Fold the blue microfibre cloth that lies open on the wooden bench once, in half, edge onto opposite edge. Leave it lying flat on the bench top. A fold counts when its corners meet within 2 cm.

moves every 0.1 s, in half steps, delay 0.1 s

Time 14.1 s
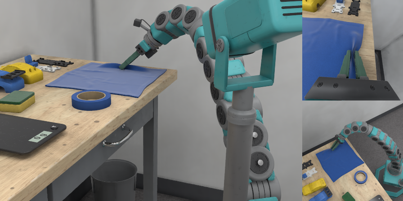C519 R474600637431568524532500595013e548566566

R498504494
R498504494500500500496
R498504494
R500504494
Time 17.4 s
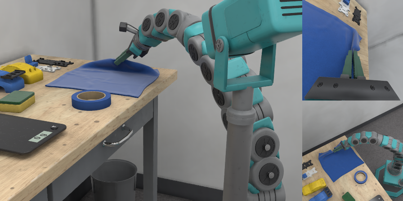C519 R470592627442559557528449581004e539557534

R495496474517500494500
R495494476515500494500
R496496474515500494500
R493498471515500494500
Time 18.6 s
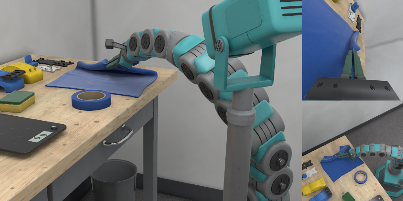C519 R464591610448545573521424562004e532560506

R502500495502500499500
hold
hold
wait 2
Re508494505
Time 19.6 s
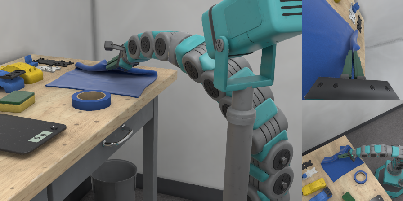C519 R464591609449545573520423561004e535559506

Re515494511
Re513496512
Re512496510
R500498494
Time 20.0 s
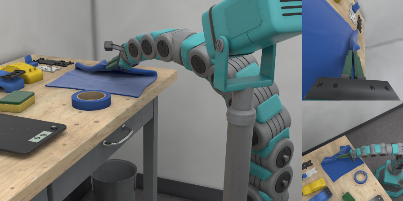C519 R464591609449545573520423561004e538558509

R498498488
R496498484500500500500
R496498482498500501500
R495498481
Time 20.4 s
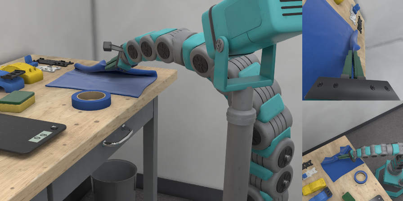C519 R463591607449545573521423561004e539557508

R494500479498500501500
R493500477498500501500
R493500477498500501500
R493500477498500501500
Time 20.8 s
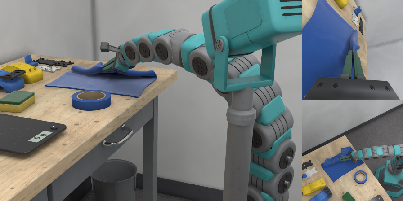C519 R462591602448545573521424562004e538558504

R493502477498500501500
R495502474496500501500e502500489
R495502474
R495502474496500501500
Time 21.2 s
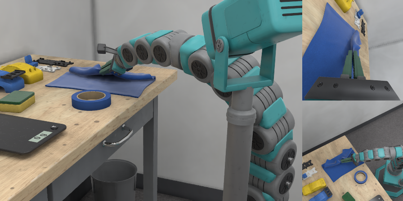C519 R460592597448546572522426564004e537558500

R495502474496500501500e503496490
R495502474496500501500
R493504477494500502500
R494504479494500502500
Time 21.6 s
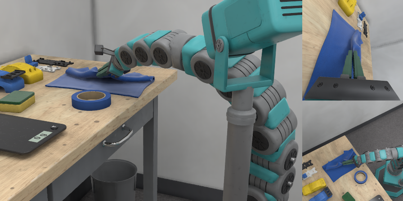C519 R458593591448548571523428565004e538558498

R494502479494500502500e506498498
R495502481494500502500
R496502482494498502500
R496500484
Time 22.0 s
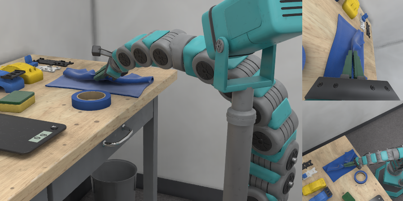C519 R456594587447550569524431568004e539557496

R498500488496500501500
R500500494
hold
hold
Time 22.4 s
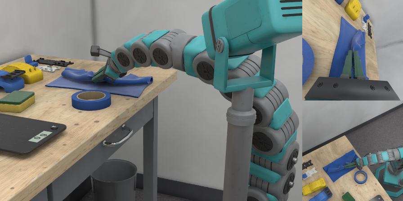C519 R455595584446551567524433570004e539557495

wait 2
R503500501
hold
R501498502
hold
R503498501
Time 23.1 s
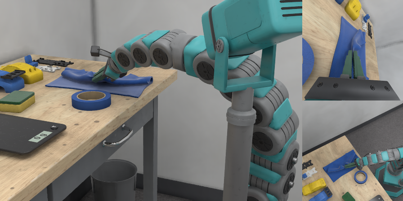C519 R455595584446551567524433570004e539557496

R504498500500500500514
R503498501500500500508
R502496506500500500518
R505492507
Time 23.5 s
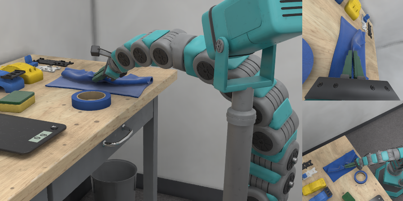C519 R456594585447551567524433570004e539557496

R505490509500500500528
R505490509
R505492509498500501532
R505492507
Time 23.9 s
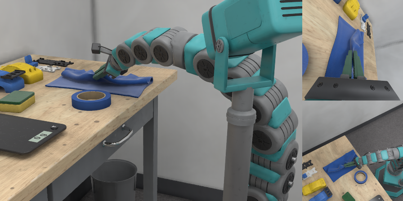C519 R456593586447551567524433570004e539557497

hold
R504496499
R507494495
R511490489
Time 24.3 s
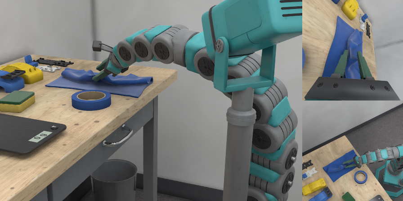C519 R457592587447552567524433571034e540556498

R513486484
R516480481e518492487
R518478480
R520478486495500504500
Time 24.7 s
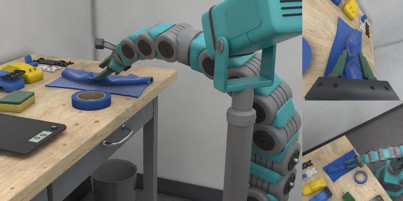C519 R459589584446551567524433570036e543555496

R523480493488500507500
R523480500481498507500
R522482502480498510500
R520482503480498510500
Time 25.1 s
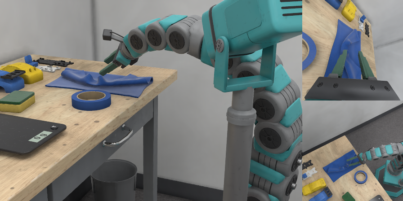C519 R464584582444554562526440576036e550552498

R520482503482498509500
R519482504482498509500
R517484504480500510500
R517486504480500510500
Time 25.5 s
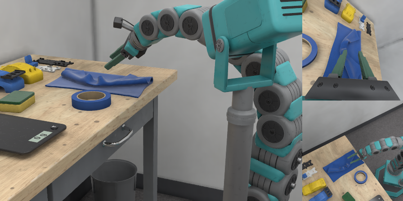C519 R468581582439558553529454584036e557550505

R515484507482498509500
R514484510482500509500
R512488515480500510500
R508488521480500510500
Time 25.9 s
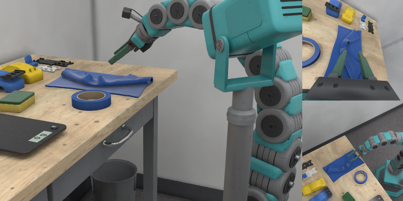C519 R471578584434561544531469590036e561549512

R505488526480500510500
R502488529482500509500
R499490532482500509500
R498488535480500510500
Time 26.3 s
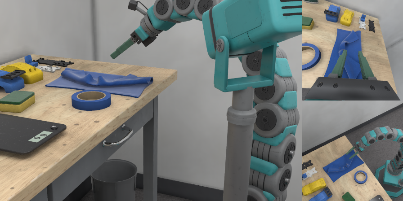C519 R472576589430563535533485593036e563549523

R497490537480500510500
R498496529486500508500
R500498511
hold
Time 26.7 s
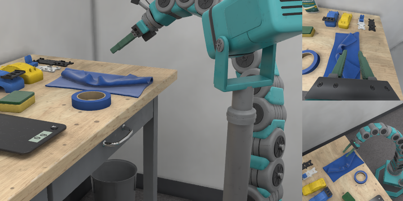C519 R471574596426562526533500594036e561551534

hold
hold
hold
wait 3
R494498502502502499500
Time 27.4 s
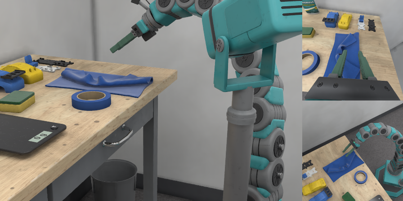C519 R471574596426562526533500594036e561551534

R486500508504502499505
R479502512504504499500
R475502514504506500504
R471504515506506500500
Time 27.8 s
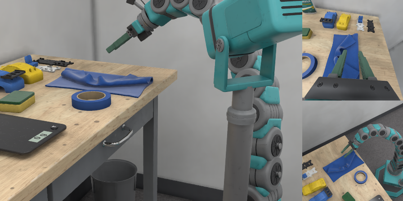C519 R467574598427562529535498594041e557551535

R472508517506506498500
R470508518506506498500
R470506516507506497500
R470508516508508499500
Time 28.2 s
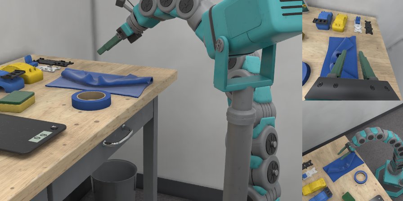C519 R460576602430562535539493592040e550552535

R470510518508508499505
R470514518506506498500
R468516518506506498500
R471516520505508496500
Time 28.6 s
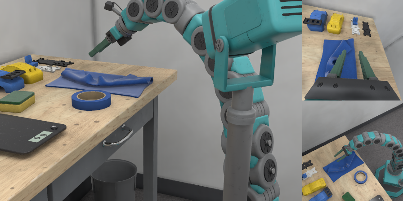C519 R452579606433562541543488589042e542553535

R472514517504508494497
R476516516504506494500
R478520515504506494500
R479520512502506495500
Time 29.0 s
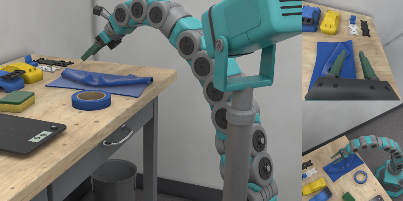C519 R446583610438564546547483586042e532556536

R483518511502506495500
R486514509502506495500
R489510506
R495504504502502499500
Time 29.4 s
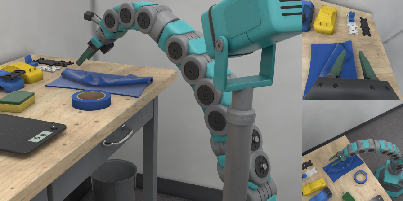C519 R442588613443566550550480584042e525558537

hold
R502498499500500500500
hold
hold
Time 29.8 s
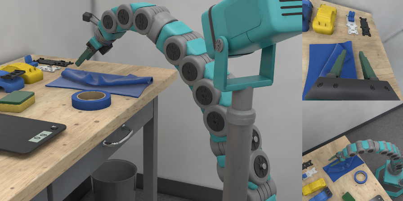C519 R441588613444566550551479584042e524559537

hold
R500504500
R498510501
R499516498
R501516497
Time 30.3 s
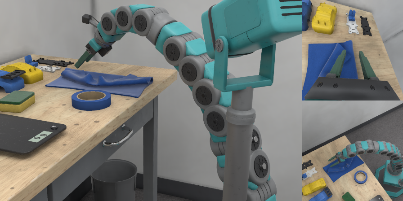C519 R441590614444566550551479584042e523559537

R502516499
R504518499
R504514499
R502506499
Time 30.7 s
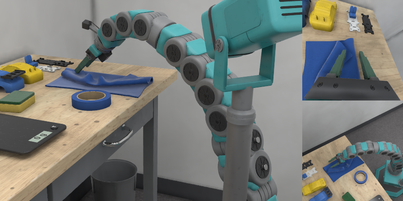C519 R441595613444566550551479584042e524560536

R502504499
R502504499
hold
R502500499
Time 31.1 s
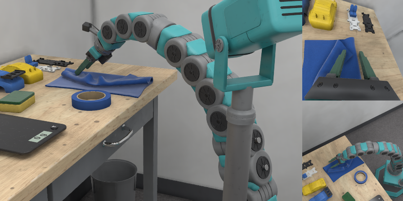C519 R440596613444566550551479584042e524560536

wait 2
R501498497500500500496
R500498496500500500492
R500500496
R500500496500500500488
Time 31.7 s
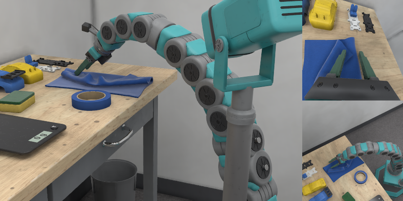C519 R440596613444566550551479584040e524560536

R500500496
R500498496500500500496
R500498496
R500500496500500500493
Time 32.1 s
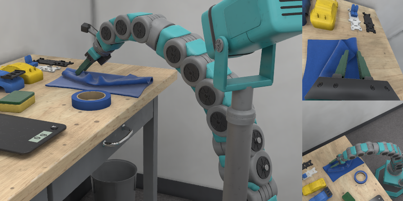C519 R440597612444566550551479584026e524560535

R500500494
R500498496500500500497
R500498496
R500500496500500500497
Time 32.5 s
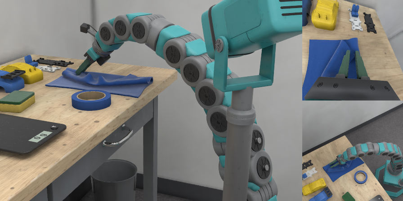C519 R439597611444566550551479584016e523560535

R500498494
R500498496
hold
hold
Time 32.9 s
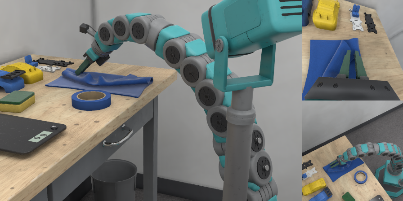C519 R439597611444566550551479584013e523560534

hold
R501500497500500500496
R500500496
R500498494
R500498494500500500490
R500500496
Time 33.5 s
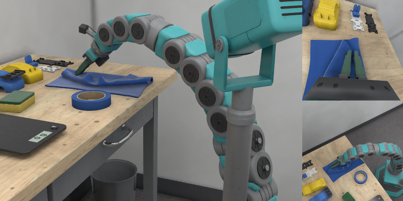C519 R438597610444566550551479584004e523560533

R501500497
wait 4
R501496497
R501492497
R501488497502500499500
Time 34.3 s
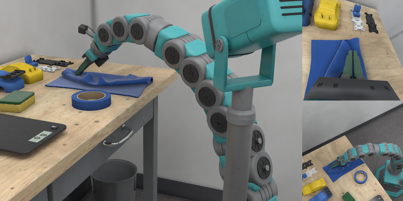C519 R438597609444566550551479584002e523560533

R500484496504500499500
R500482494506500498500
R498480494507500497500
R497480493509500496500
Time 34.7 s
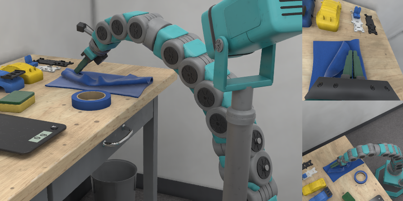C519 R438595608445566552550476583002e522560532

R496482491509500496500
hold
hold
hold
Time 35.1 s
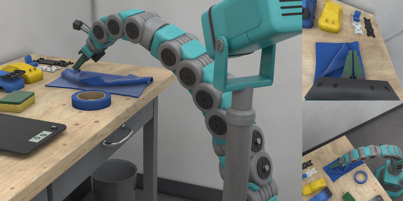C519 R437592607447564555550471582002e520559529

R502496499
hold
R502496499
R502496499
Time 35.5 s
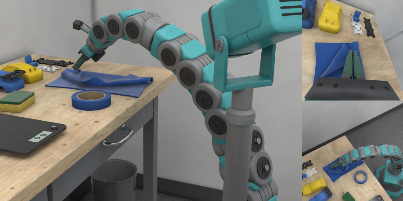C519 R437592607447564555550471582002e520559529

R502496499
hold
hold
R499492496504498499500
R495488491507498495500
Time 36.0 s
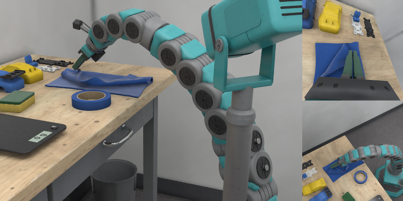C519 R436592607447564555549470582002e520559529

R494486489507498495500
R491486488509498495500
R491488486511498494500
R490488485511496494500
